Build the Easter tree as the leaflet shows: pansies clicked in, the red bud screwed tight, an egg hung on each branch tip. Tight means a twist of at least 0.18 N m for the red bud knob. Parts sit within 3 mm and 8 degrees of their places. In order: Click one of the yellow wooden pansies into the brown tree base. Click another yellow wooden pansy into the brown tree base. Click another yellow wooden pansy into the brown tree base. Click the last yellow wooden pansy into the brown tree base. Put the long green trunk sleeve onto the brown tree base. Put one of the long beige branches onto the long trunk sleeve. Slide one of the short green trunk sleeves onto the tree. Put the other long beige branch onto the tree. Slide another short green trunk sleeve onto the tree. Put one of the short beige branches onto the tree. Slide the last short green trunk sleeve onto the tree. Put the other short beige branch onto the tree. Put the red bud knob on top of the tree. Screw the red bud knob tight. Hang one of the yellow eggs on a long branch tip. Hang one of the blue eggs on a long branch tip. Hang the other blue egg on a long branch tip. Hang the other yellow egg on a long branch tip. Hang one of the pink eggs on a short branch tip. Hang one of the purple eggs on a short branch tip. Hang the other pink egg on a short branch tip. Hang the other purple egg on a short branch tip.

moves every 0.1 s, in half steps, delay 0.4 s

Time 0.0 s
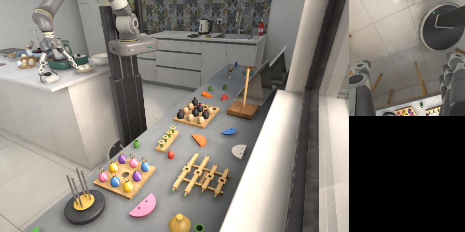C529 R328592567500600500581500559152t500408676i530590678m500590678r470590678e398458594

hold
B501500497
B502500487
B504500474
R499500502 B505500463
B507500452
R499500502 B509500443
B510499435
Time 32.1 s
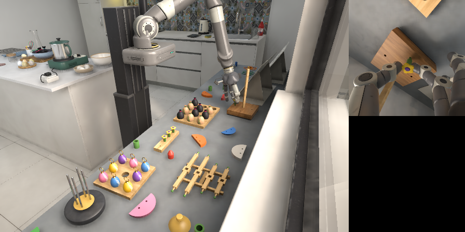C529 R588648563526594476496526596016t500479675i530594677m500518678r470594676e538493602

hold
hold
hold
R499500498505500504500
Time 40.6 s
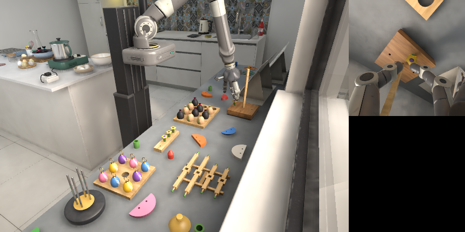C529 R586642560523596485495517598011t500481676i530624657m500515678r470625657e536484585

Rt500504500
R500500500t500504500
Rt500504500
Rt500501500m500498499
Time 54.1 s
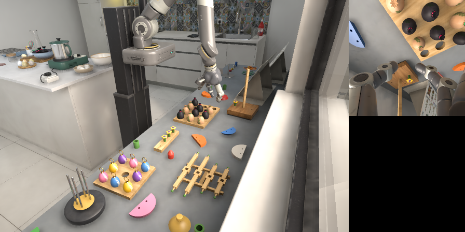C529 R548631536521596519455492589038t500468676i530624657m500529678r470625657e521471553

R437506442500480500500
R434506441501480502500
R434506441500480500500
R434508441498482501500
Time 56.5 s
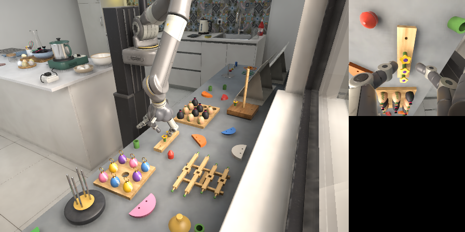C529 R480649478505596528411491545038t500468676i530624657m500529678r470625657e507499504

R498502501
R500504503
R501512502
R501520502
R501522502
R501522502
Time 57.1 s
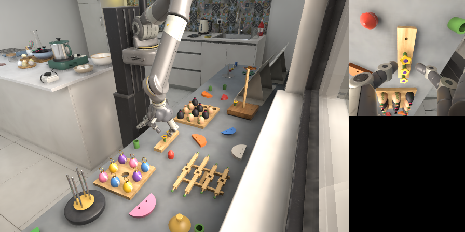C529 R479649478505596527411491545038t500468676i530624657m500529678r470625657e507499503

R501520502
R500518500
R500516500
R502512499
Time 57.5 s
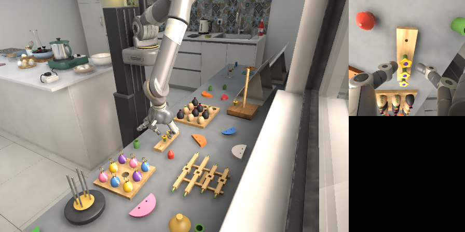C529 R480653479505596528411491545038t500468676i530624657m500529678r470625657e507503502

R503508500
R501504502
R498502501
hold
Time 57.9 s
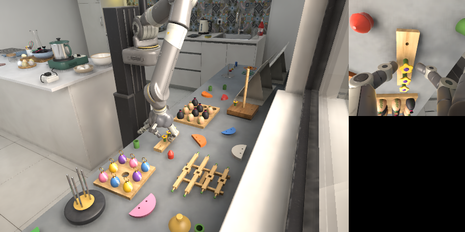C529 R480657479505596528411491545038t500468676i530624657m500529678r470625657e507506500

hold
R500502500t500502500m500498500
R502502499t500505500m500495500
hold
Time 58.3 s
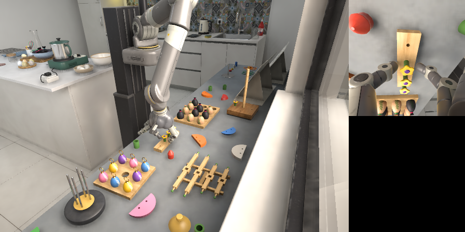C529 R480658479505596527411492545038t500468676i530624657m500529678r470625657e507506500

R500500500t500505500m500495500
Rt500505500m500495500
Rt500505500m500495500
Rt500505500m500495500
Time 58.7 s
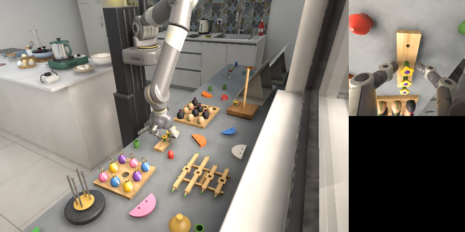C529 R480658479505596527411491545031t500472676i530624657m500526678r470625657e507506500

Rt500505500m500499500
Rt500505500
Rt500505500
R500502500t500501500m500496499
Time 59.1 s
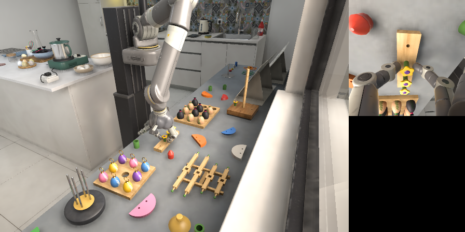C529 R480658479505596527411492545022t500477676i530624657m500522679r470625657e507506500

Rt500503498i500498501m500491497r500496503
Rt500506497i500494505m500486495r500493506
Ri500492507m500486495r500493506
Ri500492506r500492506
Ri500492506m500494499r500492506
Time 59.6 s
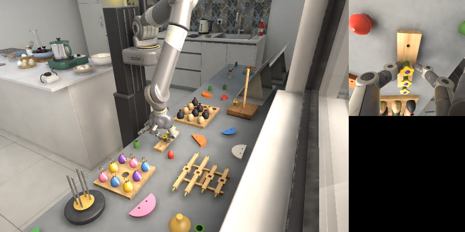C529 R480658479505596527411492545020t500480676i530624657m500523679r470625657e507506500

Rt500502500i500492506m500498500r500492506
Ri500492505m500499500r500492505
Rt500501500i500495503r500494504
Rt500502499i500500499m500498499r500497502
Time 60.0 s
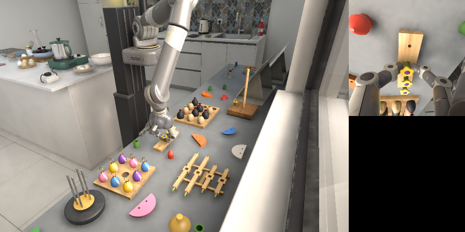C529 R480658479505596527411492545011t500481675i530615665m500516676r470616664e507506500

Ri500499500
Ri500500499
R500498500r500500499
R500494500i500501500
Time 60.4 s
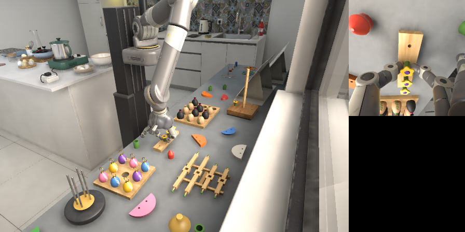C529 R480658479505596527411492545012t500481675i530607670m500516677r470607670e507506500

R500490500
R502486499
R502480499t500502500r500501500
R503476500
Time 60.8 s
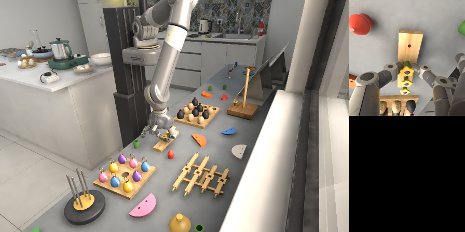C529 R480657479505596527411492545012t500481675i530608669m500516677r470607670e507506500

R501474502
R498474501m500497500
R499478498
R500482500500500500500
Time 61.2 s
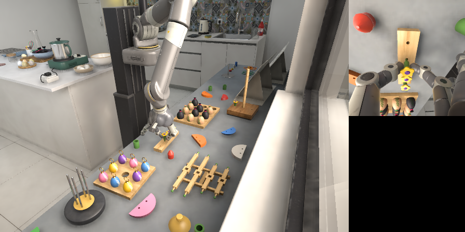C529 R480654479505596527411492545011t500482675i530608669m500516677r470608669e507503502

R500486500t500502499m500497499
R500488500
R500492500
R500496500t500502500
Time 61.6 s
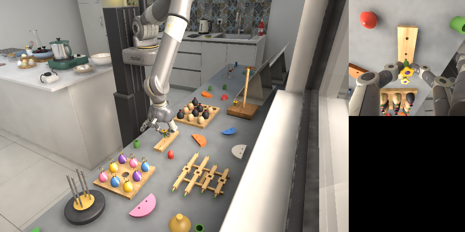C529 R480649479505596527411492545010t500482675i530608669m500515677r470608669e507499504

R500498500
hold
Rm500497499
hold
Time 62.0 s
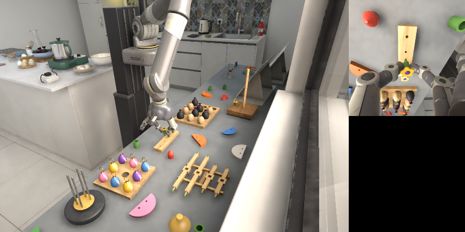C529 R480647479505596527411492545009t500482675i530608669m500515677r470608669e507497505

hold
R506494501
R510488503500498500500
R518476504501494502500
R526466505501492502500
R540458508504490502500
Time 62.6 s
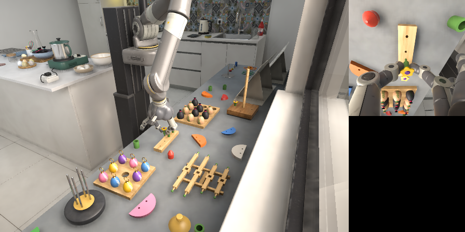C529 R480647479505596527411492545009t500482675i530608669m500515677r470608669e507497505

R552456514504488502500
R567466520501488502500t500503499m500496499
R574480530501490502500i500498501m500495499r500498501
R578492535503490500500i500497502m500496499r500497502
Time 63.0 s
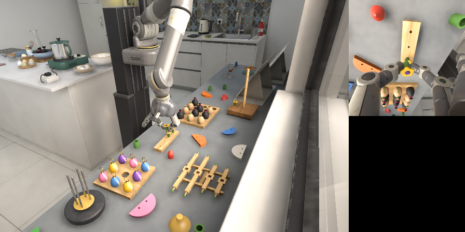C529 R485641479503596528409491541009t500482675i530608669m500515677r470608669e511492511

R579498533502490499500i500498501r500498501
R579500533500492500500
R580500538500492500500i500501499r500501499
R579502536502492499500r500502499
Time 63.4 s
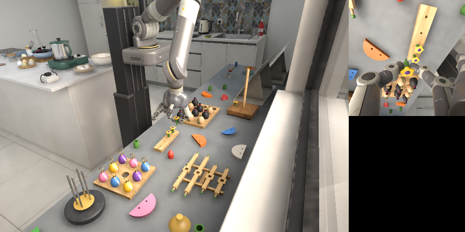C529 R500634484499596529406489533009t500483675i530607670m500515677r470607670e518488521

R577502533502492499500i500502499
R577500533500492500500
R581498535500490500500
R582500537499490498500
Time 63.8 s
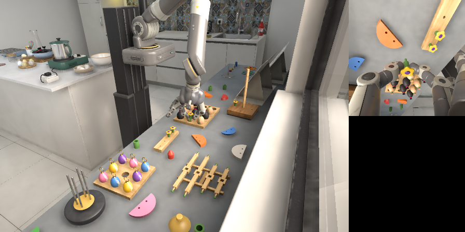C529 R518634492497595530404489527009t500483675i530606670m500515677r470606670e524488530

R579502536499492498500
R578502535502492499500
R578502535502492499500
R579502536500492500500
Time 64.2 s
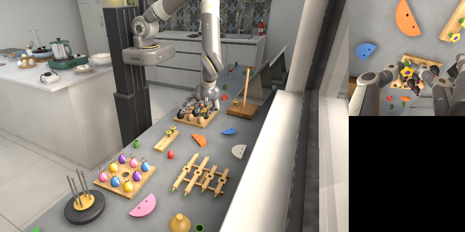C529 R535634499495595530403489520009t500483675i530608669m500515677r470608670e530489538

R580502538500492500500
R580500538500490497500
R582500537500490497500
R581500535500492500500
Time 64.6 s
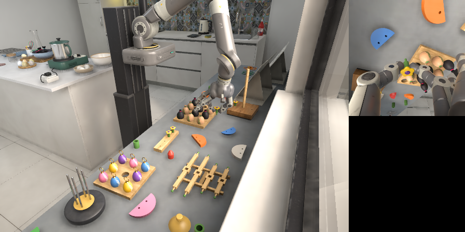C529 R553635507493595529402489514009t500483675i530608669m500515677r470608670e535492545

R581502535500492500500
R578506539499492498500
R575508541499492498500
R570512545502492499500
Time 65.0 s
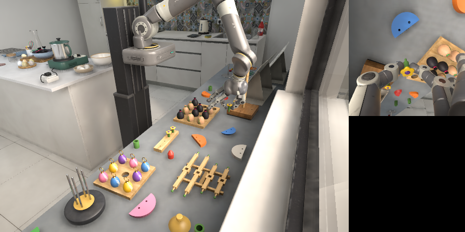C529 R571635515491595529401489507009t500483675i530608669m500515677r470608670e540496551

R566516546502492499500
R560518548499492498500m500496498
R551518549499494498500t500502499
R543518548499494498500
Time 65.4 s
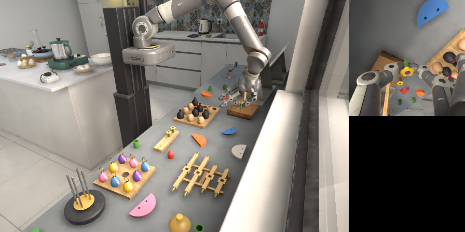C529 R588636523489595528401489500009t500483675i530608669m500515677r470608670e545503555

R536518543500494497500m500496499
R530518537502496499500
R527516533
R521514529
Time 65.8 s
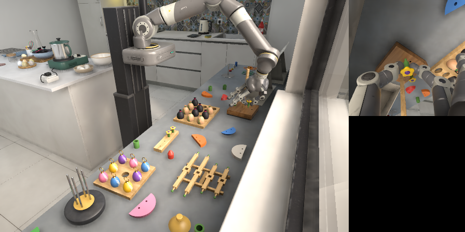C529 R601640534488595527401489495009t500483675i530608669m500515677r470608670e549511561

R516510525
R511508522
R510506517
R507506512
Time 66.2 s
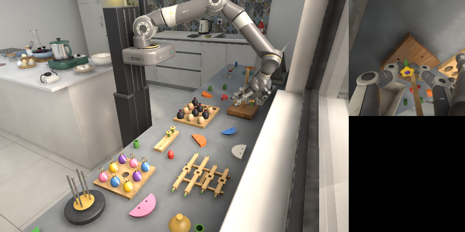C529 R607644542487595527401489492009t500482675i530608669m500515677r470608670e551516563

R503504508
hold
R500500500
hold
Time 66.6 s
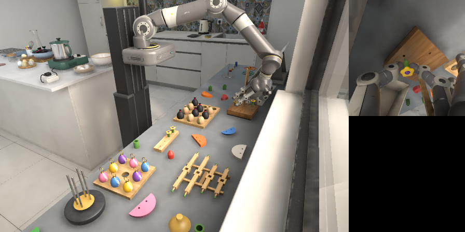C529 R610646546487595527401489492009t500482675i530608669m500515677r470608670e552518565

hold
R500502500
R500504500
R499506498498500501500
R499508498
R499508498500500503500
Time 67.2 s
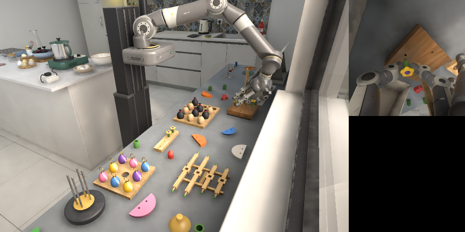C529 R610647547488595527401489492009t500482675i530608669m500515677r470608670e552518565

R499508498
R500508500
R500506500
R500504500
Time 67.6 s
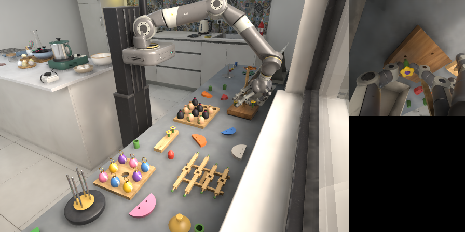C529 R610648547486595527401488493009t500482675i530608669m500515677r470608670e552520565

R499504498
hold
hold
hold
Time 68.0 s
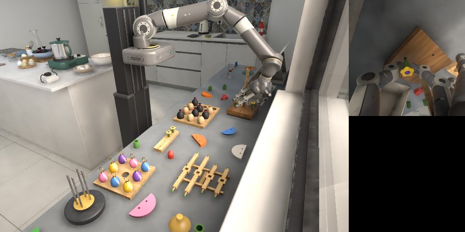C529 R610649547486595527401488493009t500482675i530608669m500515677r470608670e552521565

hold
R500500500
hold
hold
hold
R501500502
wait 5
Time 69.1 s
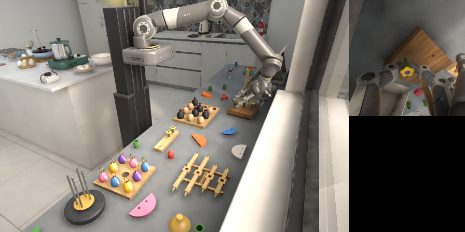C529 R610650547486595527401488493009t500482675i530608669m500515677r470608670e552521565

R500502500
hold
R499502498
hold
R500502500
hold
R500502500
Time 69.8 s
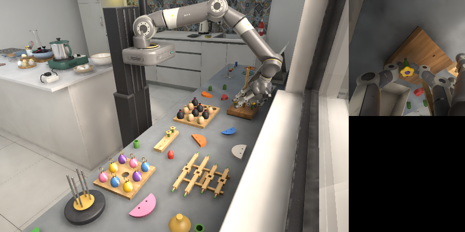C529 R610650547486595527401488492009t500482675i530608669m500515677r470608670e553522565

hold
hold
hold
R500502500t500504499i500498501m500492497r500499501
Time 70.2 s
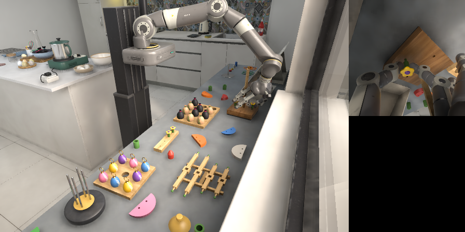C529 R610651547486595527401488492009t500483675i530608669m500515677r470608670e553522565

R500506500t500505499i500495503m500490496r500495503
R500508500i500493504r500493504
R502506499t500506498i500493504
R500506500i500494503r500494503
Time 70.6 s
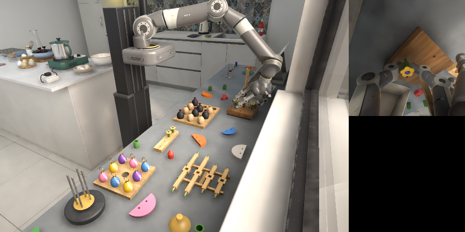C529 R610651547486595527401488492009t500483675i530608669m500515677r470608670e553522565

R500506500i500495502r500495502
R500506500i500496502r500495502
R500506500t500506498i500496502m500489495r500496502
R500508500t500507497m500486494
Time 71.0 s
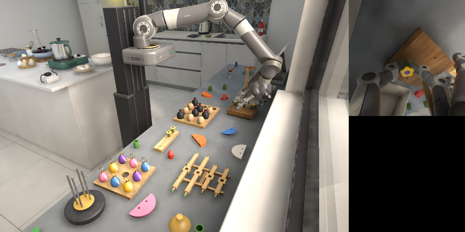C529 R610652547486595527401488492008t500483675i530601673m500514677r470602673e553524565

R498510501t500508497m500484493r500498501
R498512501t500509497m500481492
R498512501t500510497m500479491
Rt500511496m500477489
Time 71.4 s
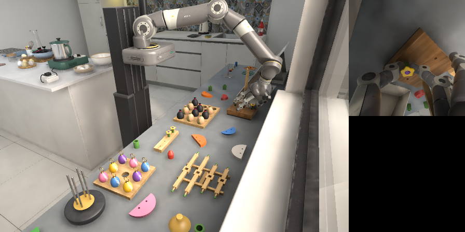C529 R610653547486595527401488492007t500484675i530596676m500514677r470596676e553524565

hold
hold
R497510500
R497506500
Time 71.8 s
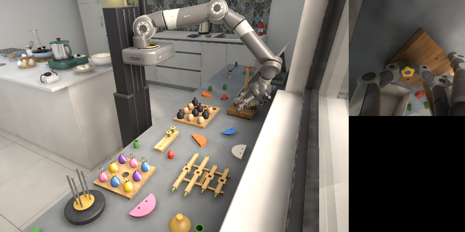C529 R611653547487595527401488492006t500485674i530595676m500514677r470595676e553524565

R497504500
R497502500
hold
R500502500
hold
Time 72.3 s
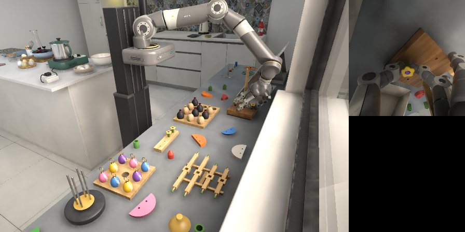C529 R611653547487595527401488492006t500485675i530595676m500514677r470594676e553524565

hold
Rt500506498m500488495
Rt500501500m500499500
Rt500498500m500501500
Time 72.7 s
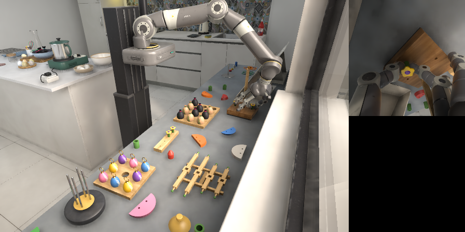C529 R611653547486595527401488492006t500485675i530595676m500514677r470594676e553524565

Rt500497500m500502500
Rt500495500m500503499
Rt500489501i500508496m500508500r500509496
Rt500485501i500517491m500511500r500517491
Rt500484502i500523486m500508501r500520488
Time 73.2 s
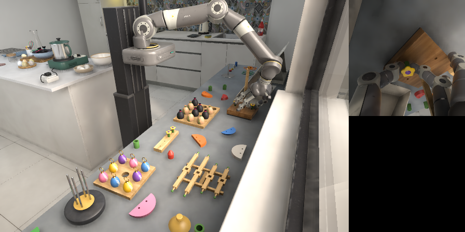C529 R611653547486595527401488493010t500484675i530595676m500517678r470594676e553524565

Rt500485502i500520486r500519487
Rt500487502i500513490r500514489
R498502501i500508493r500510492
Rr500506495
